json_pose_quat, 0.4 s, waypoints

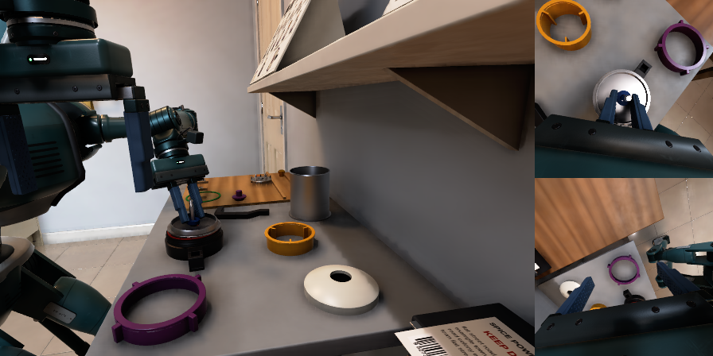R 331 -394 219, 0 0 -100, -98 21 0, 110. L 398 -109 69, 24 -45 -86, -86 -51 2, 23. Base. Camera 466 -706 286, 14 96 -25, 99 -16 -4
{"right": {"position": [0.331, -0.394, 0.219], "rotation": [0.000, -0.630, 0.777, 0.001], "gripper": 0.110}, "left": {"position": [0.398, -0.109, 0.069], "rotation": [0.140, 0.839, -0.476, 0.224], "gripper": 0.023}, "base": [0.000, 0.000, 0.000]}

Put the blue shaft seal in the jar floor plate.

{"left": {"position": [0.398, -0.109, 0.060], "gripper": 0.000}}
